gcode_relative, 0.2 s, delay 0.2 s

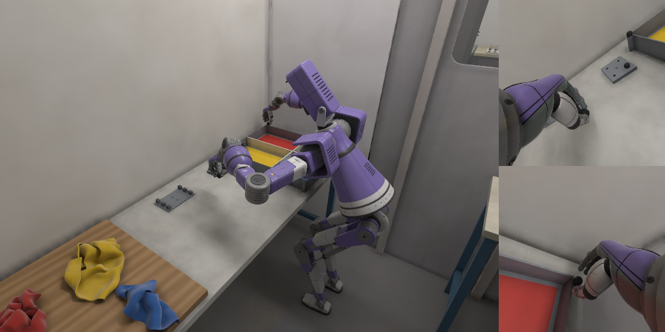R 688 -420 896, 0 0 -100, 96 -29 0, 34, tips 15 22 125, 21 71 126, 3 71 126, -13 72 122. L 503 323 931, -1 0 -100, -100 4 1, 11, tips 14 -34 124, 21 -60 125, 4 -59 126, -13 -54 122. Base. Camera -372 1278 1760, 50 -69 -52, -82 -57 -2

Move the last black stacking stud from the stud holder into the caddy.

T1 G91 G1 X-4.5 Y29.5 Z9.4 A0.0 B-0.1 C2.1 S34.3
T2 G91 G1 X0.0 Y0.0 Z0.0 A0.0 B0.0 C0.0 S0.1
